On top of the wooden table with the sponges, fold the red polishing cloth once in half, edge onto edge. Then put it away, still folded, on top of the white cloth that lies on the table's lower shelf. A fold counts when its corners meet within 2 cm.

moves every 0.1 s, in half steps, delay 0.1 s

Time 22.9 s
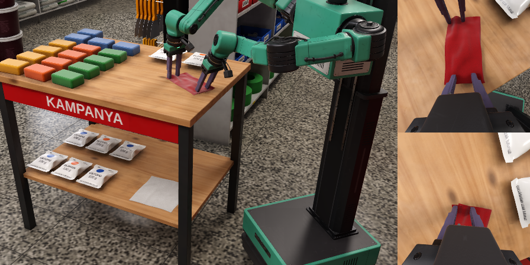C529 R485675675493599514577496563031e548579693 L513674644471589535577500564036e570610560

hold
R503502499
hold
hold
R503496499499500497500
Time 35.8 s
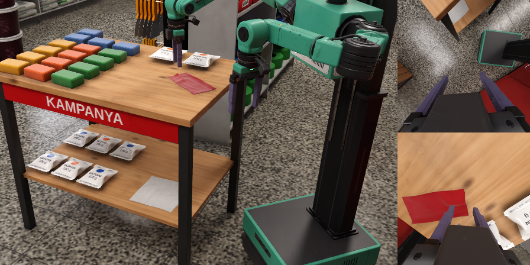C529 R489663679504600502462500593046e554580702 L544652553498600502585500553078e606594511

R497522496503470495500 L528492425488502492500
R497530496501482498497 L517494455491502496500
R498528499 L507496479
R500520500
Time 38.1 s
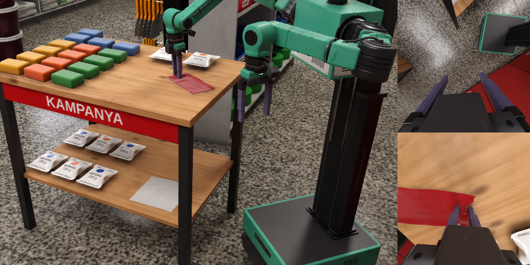C529 R489675676506600504444500583021e549584697 L549651539503600495586500552078e614594508

R511504492
R511504492501500498495
R511504490501500498495
R509504491
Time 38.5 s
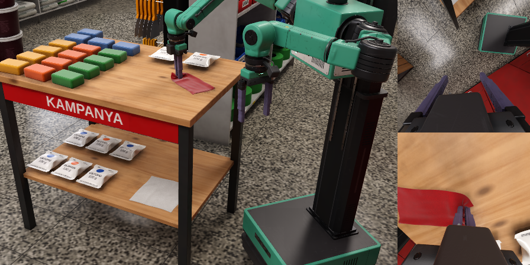C529 R491675674506600504444500583006e549583697 L549651539503600495586500552078e614594508

R506504496
hold
R504504500500500500490
hold
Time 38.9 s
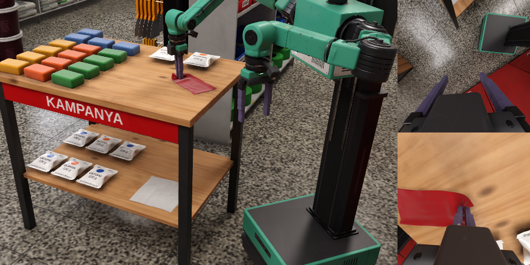C529 R491675673506600504444500583006e549583697 L549651539503600495586500552078e614594508

hold
hold
R504490500497504496500
R504474500494510495500
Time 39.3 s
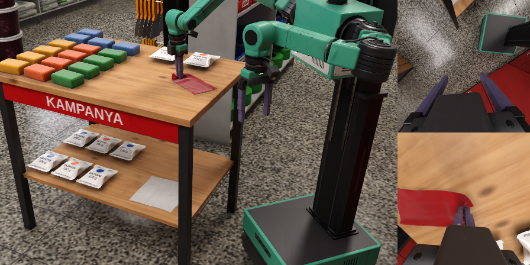C529 R492675673507600504444500583005e549583697 L549651539503600495586500552078e614594508

R504444497488520492500
R506420496483526490500
R509402495476532489500
R509394495473536487500
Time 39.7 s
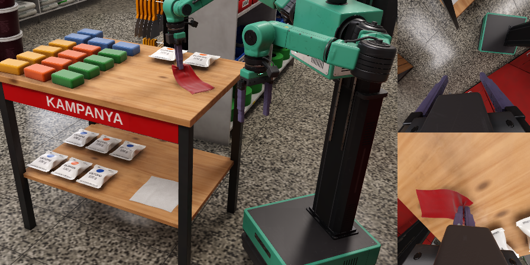C529 R492663672512599492458512590004e552581700 L549651539503600495586500552078e614594507

R507390494472536489500
R507390494471536491500
R508396493473534492500
R507408494477528493500
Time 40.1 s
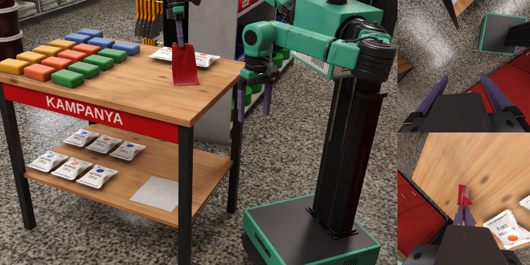C529 R493640671512594469484533593004e558580705 L549651539503600495586500552078e614594507

R506432496482522496500
R505456498487514499500
R504478497494506499500
hold
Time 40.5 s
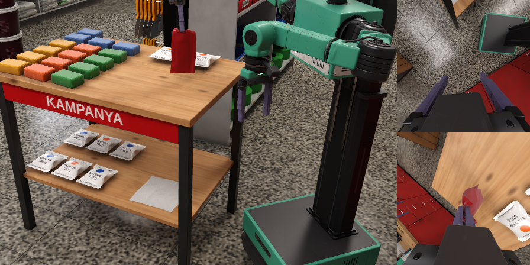C529 R493627670509589456497544590004e561580708 L549651539503600495586500552078e614594508

hold
R503498499
hold
R504498500500502500500
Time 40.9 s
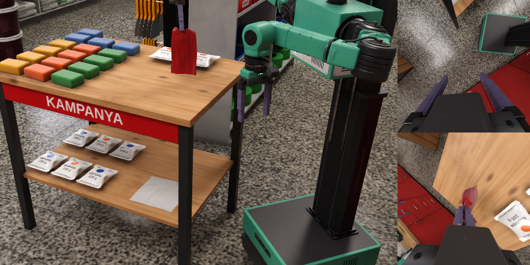C529 R493627670509589456497544590004e561580708 L549651539503600495586500552078e614594508

hold
hold
hold
hold
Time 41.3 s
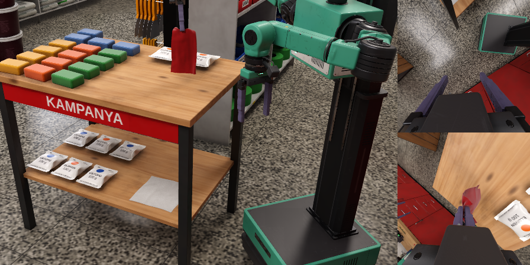C529 R494627670509589456498544590004e562580708 L549651539503600495586500552078e614594508

hold
hold
hold
hold
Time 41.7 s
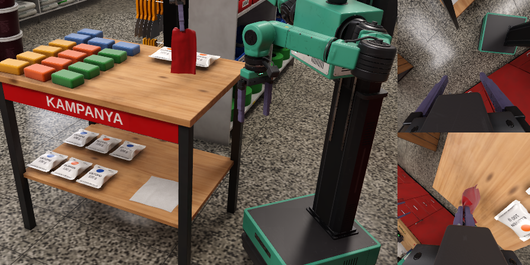C529 R494627670509589456498544590004e562580708 L549651539503600495586500552078e614594508

hold
hold
hold
hold
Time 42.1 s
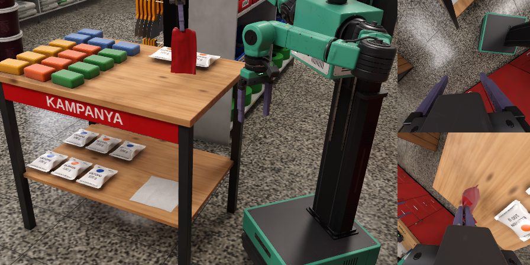C529 R493627670509589456498544590004e562580708 L549651539503600495586500552078e614594508

hold
hold
hold
hold
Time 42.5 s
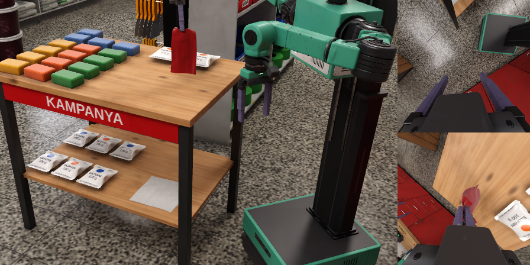C529 R493627670509589456498544590004e562580708 L549651539503600495586500552078e614594508

hold
hold
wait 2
R509486491496504500500
R521470479489508499500
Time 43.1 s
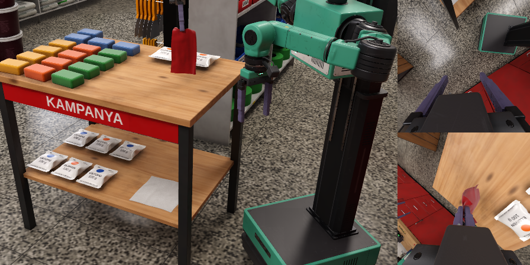C529 R493627670509589456498544590004e562580708 L549651539503600495586500552078e614594508

R536446461482516500500
R549426448473524501500
R560412438468528503500
R564410428466526502500
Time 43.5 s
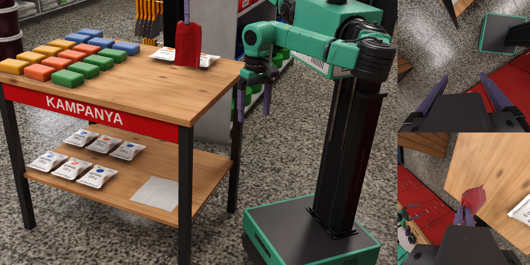C529 R499617663502583445508555583004e568586714 L549651539503600495586500552078e614594508

R563432421466516502500
R562462414470504504500
R559504406474488503500
R558536404478474501500e503542495
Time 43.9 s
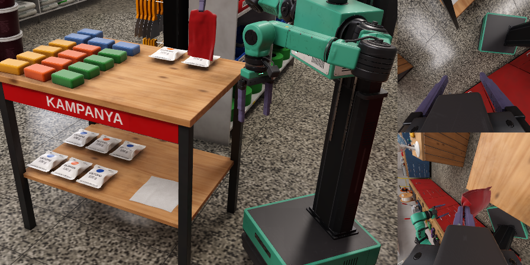C529 R512603646492569428515572567004e570606717 L549651539503600495586500552078e614594508

R557556401478464499500e502524496
R555562402480462500500e496502498
R544554419484468501500e492486498
R535540439488476501500e491464500
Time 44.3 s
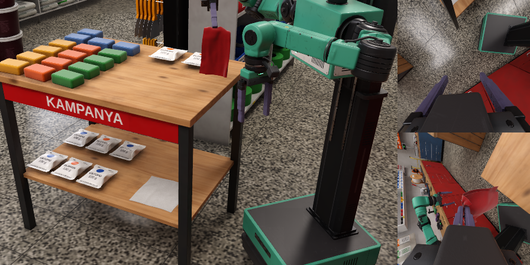C529 R524613625510558419501582558004e570612716 L549651539503600495586500552078e614594508

R529534452489482499500e488480497
R526536453490482498500e476526485
R536546433487474499500
R547560409484468497500
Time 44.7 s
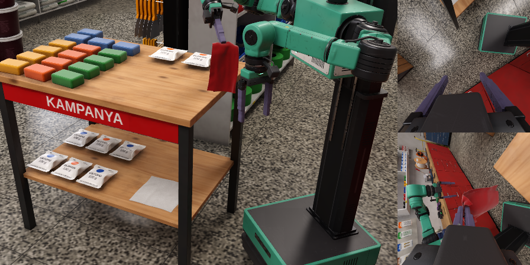C529 R530622613523551417493586551004e567610715 L549651539503600495586500552078e614594508

R552570398485468495500
R553574401488474497500
R552580407494486499500
R547586414497502501500
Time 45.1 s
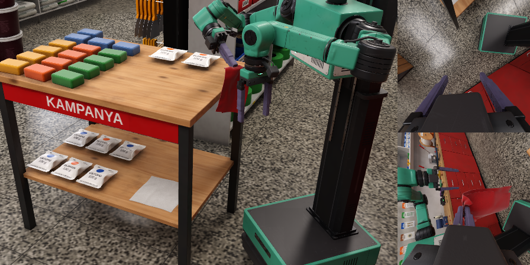C529 R540636593544542420485591539004e557630699 L549651539503600495586500552078e614594508

R542594420502514501500
R540598424505522503500
R538600423505526503500
R537600425505528503500
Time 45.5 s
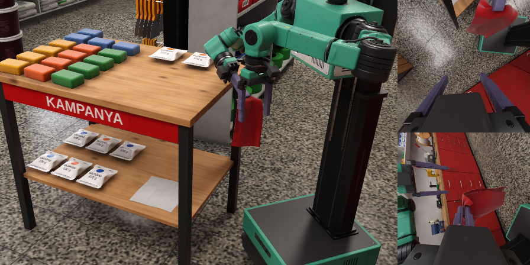C529 R550655575539542418487590541004e558641690 L549651539503600495586500552078e614594507

R537600425507528503500
R537598425507528503500
R536594428506526501500
R534586436504524500500
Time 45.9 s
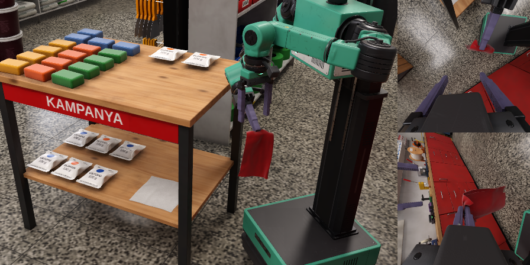C529 R558676557524547415493588547004e566652679 L549651539503600495586500552078e614594508

R526566455504518500500
R516544475504512502500
R509524491
hold
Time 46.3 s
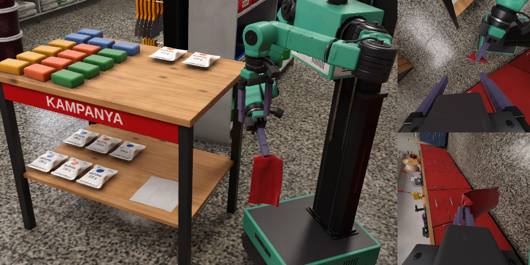C529 R563689546513549414498587549004e576660669 L549651539503600495586500552078e614594508

R500502504501502498500
hold
hold
hold
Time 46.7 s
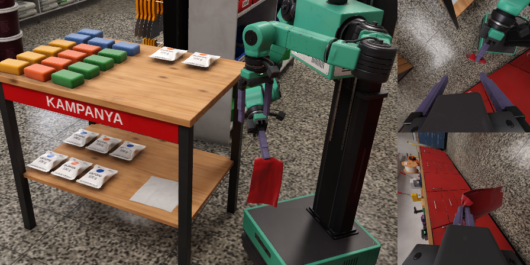C529 R563691546512550414500587550004e578660669 L549651539503600495586500552078e614594508

hold
R499500502
R498502504
hold
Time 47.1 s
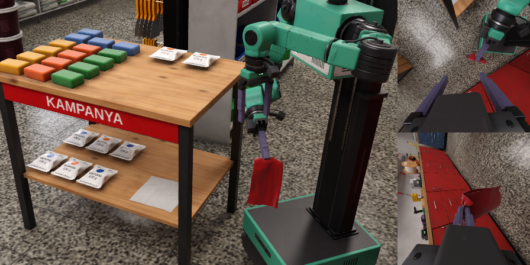C529 R563691546512550414500587550004e578660669 L549651539503600495586500552078e614594508

hold
hold
hold
hold
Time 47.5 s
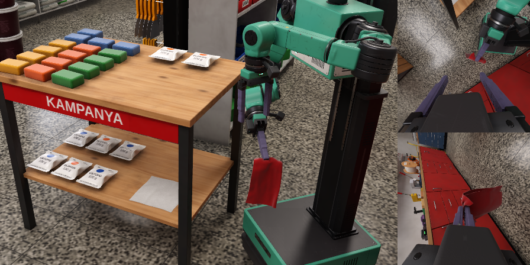C529 R563691546512550414500587550004e578660669 L549651539503600495586500552078e614594508

hold
hold
R502500501 L501502503
R502508501e501512498 L501510503e499510502
R501520503e501524498 L502520501e500520500
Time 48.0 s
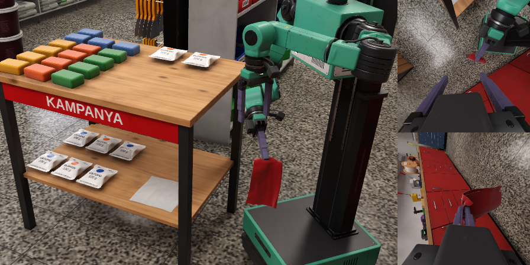C529 R563691546512550414500587550004e578660669 L549651539503600495586500552078e614594508

R499530502e500534500 L502530501e500532500
R499538502e498538499 L502538501e498540499
R502548501e498542499 L501546503e498544499
R502552501e500542500 L501552503e498546499
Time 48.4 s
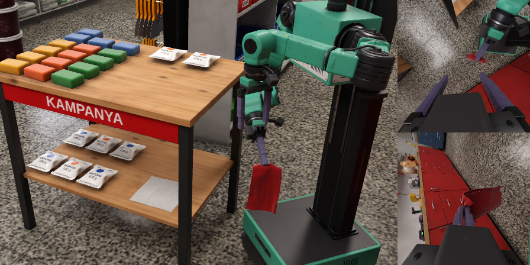C529 R563698546512550414500587550004e578667669 L549658539503600495586500552078e614601508

R501546503e501542498 L502546501e498544499
R501540503e500542500 L502540501e500542500
R502538501e498542499 L501538503e500542500
R502540501e498542499 L501540503e497542501
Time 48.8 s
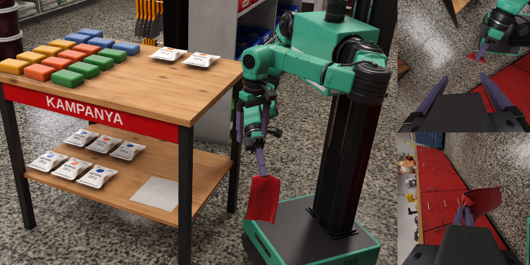C529 R563708546512550414500587550004e578676669 L549668539503600495586500552078e614610507

R499538502e498542499 L501538503e497542501
R499540502e500542500 L502538501e500542500
R502542501e500542500 L502542501e500542500
R502540501e500542500 L502540501e497542501
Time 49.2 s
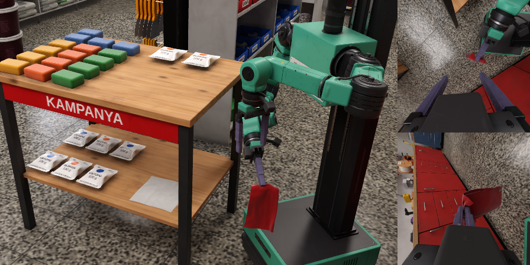C529 R563717546512550414500587550004e578685669 L549677539503600495586500552078e614619507

R502538501e500542500 L501540503e497542501
R501540503e500542500 L501540503e497542501
R501542503e500542500 L501540503e497542501
R499540502e498542499 L502540501e498542499
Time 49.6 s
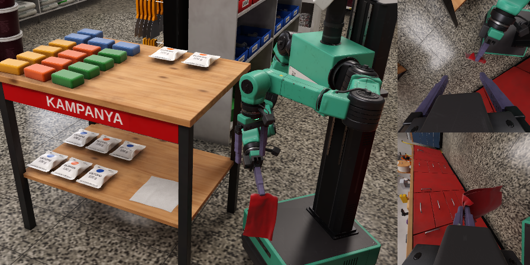C529 R563726546512550414500587550004e578694669 L549686539503600495586500552078e614628507

R500538500e498542499 L502538501e500542500
R502540501e498542499 L500538500e498542499
R502540501e500542500 L499538502e497542501
R501540503e500542500 L501542503e497542501
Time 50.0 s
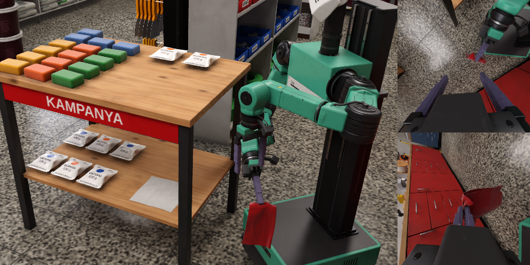C529 R563735546512550414500587550004e578703669 L549695539503600495586500552078e614637507

R502540501e500542500 L502542501e500542500
R500536500e498542499 L502536501e500542500
R500528500e498542499 L501528503e499538502
R501518503e498530499 L501520503e497528501
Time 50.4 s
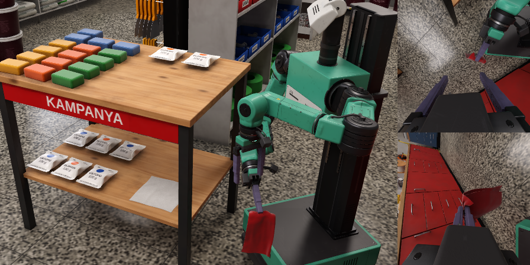C529 R563744546512550414500587550004e578712669 L549704539503600495586500552078e614646507

R501510503e500514500
Re498502499 L502502501
hold
hold
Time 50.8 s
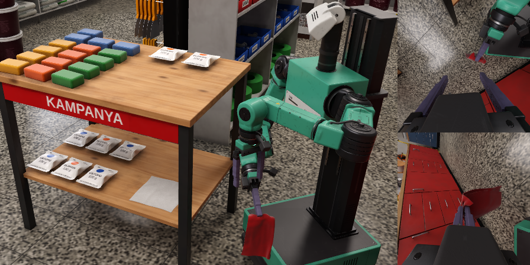C529 R563747546512550414500587550004e578716669 L549707539503600495586500552078e614650508

hold
hold
R491500515502506501500
R478500534502516501500
R460502563504528500500
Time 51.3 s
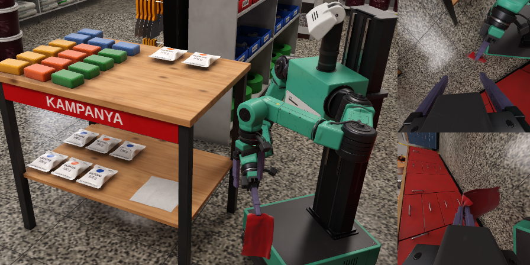C529 R561747548509551414501586551004e578716670 L549707539503600495586500552078e614650508

R443504588507540499500
R430506607508548497500
R423506614508552497500
R418508619508556497500
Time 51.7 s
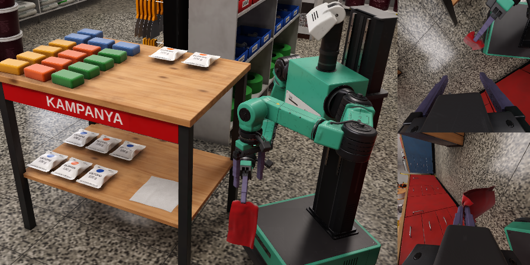C529 R549748568485555418518583552004e589716681 L549707539503600495586500552078e614650508

R418508619509556495500
R418508619509556495500
R418508619509556495500e554492503
R414506612507554494500
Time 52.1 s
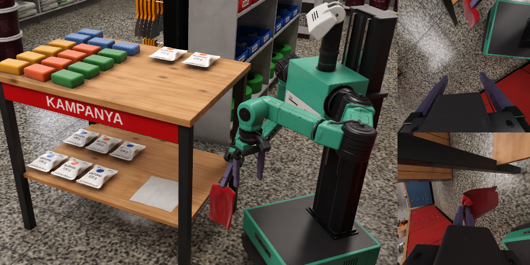C529 R532750593458560433541579546004e604713688 L549707539503600495586500552078e614650508

R411504602504552495500
R407504591502550496500
R402504582501546498500
R400502577500544500500e477520454
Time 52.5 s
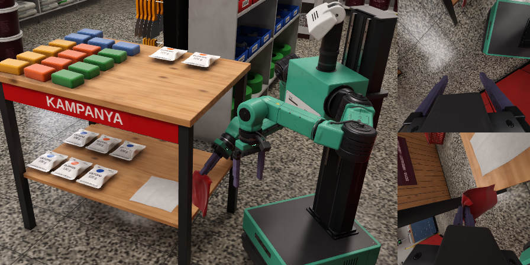C529 R512750614439563453557577530004e609714685 L549707539503600495586500552078e614650508

R399500574500544500500e467520452
R400500573500544500500e460520448
R400500573499544502500e453518445
R400500573499544502500e444514445
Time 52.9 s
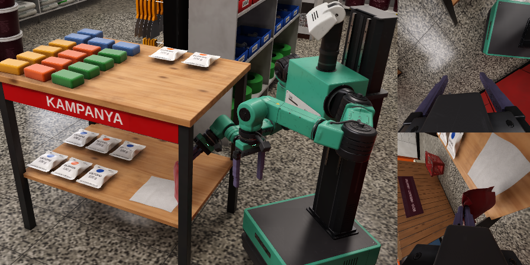C529 R491751629427564474563577511004e602718676 L549707539503600495586500552078e614650508

R401500571500544500500e433506445
R401500571500544500500e426500446
R403500570497542501500e420492449
R410500566497540501500e419484456
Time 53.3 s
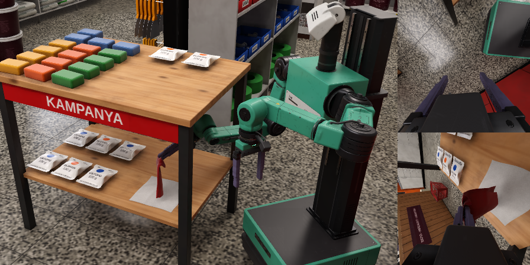C529 R469752645423563497563577491004e589719665 L549707539503600495586500552078e614650508

R417498559499536502500e420476463
R440496543500526500500
R463496527500516500500
R483498512499508502500
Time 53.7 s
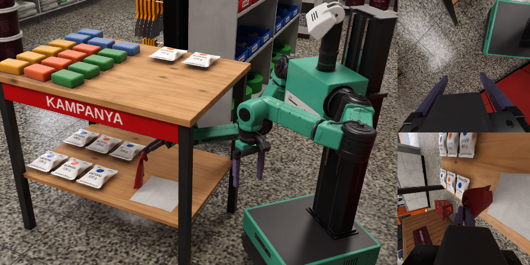C529 R454752656424563514560577476004e573715658 L549707539503600495586500552078e614650508

R495498502499504502500
hold
hold
hold
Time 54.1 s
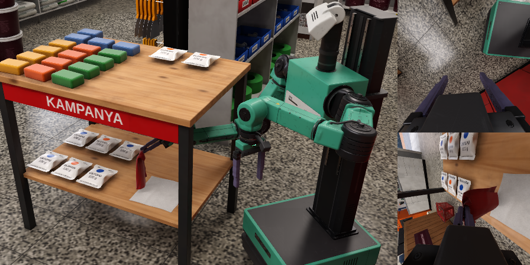C529 R453752657424563516558577475004e570714657 L549707539503600495586500552078e614650508

hold
hold
hold
hold
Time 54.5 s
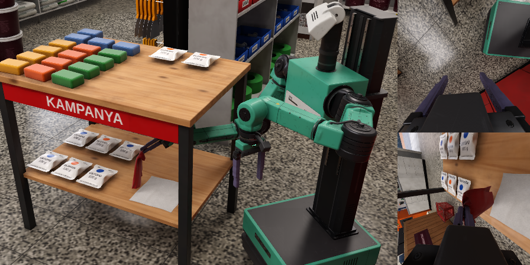C529 R453752657424563516558577475004e570714657 L549707539503600495586500552078e614650508

hold
hold
hold
hold
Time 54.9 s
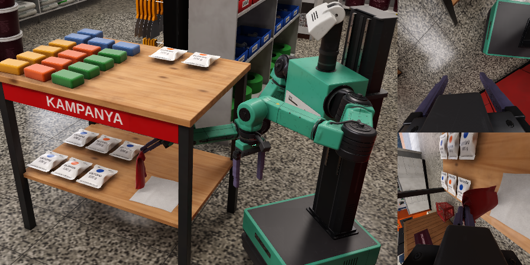C529 R453752657424563516558577475004e570714657 L549707539503600495586500552078e614650508

hold
hold
hold
hold
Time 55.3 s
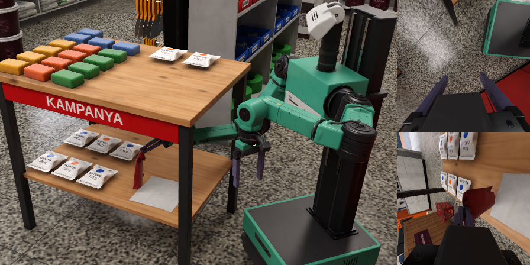C529 R453752657424563516558577475004e570714657 L549707539503600495586500552078e614650508

hold
hold
hold
hold
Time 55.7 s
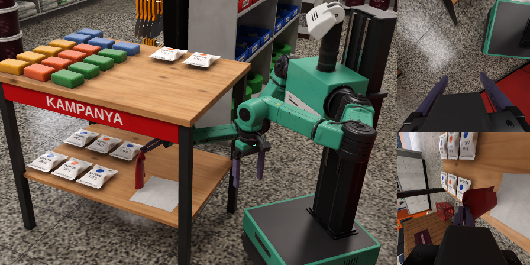C529 R453752657424563516558577475004e570714657 L549707539503600495586500552078e614650508

hold
hold
hold
hold
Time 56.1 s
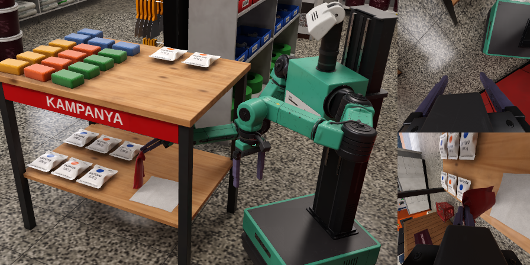C529 R453752657424563516558577475004e570714657 L549707539503600495586500552078e614650508

hold
hold
hold
hold
